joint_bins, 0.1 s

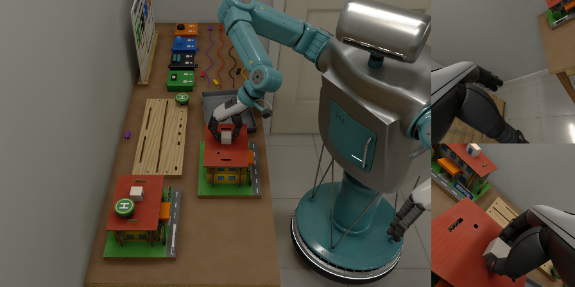R joints 139 31 -112 121 76 -89 119, 532 -148 139, 1 1 -100, 86 -51 0, 25, tips 16 26 124, 21 66 125, 4 67 125. L joints 52 92 15 124 99 -98 35, 412 390 292, 0 0 -100, -100 0 0, 96, tips 15 12 123, 21 -106 124, 4 -106 125. Torso joints 130. Base. Camera 993 615 981, -35 -62 -70, -87 49 -1

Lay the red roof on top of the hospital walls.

127 128 128 128 127 128 129 27 128 128 128 128 128 128 128 128 128 128 128 128 128 128 128 128 255 128 128 128 128 128 128 128 128 128 128 128 128 128
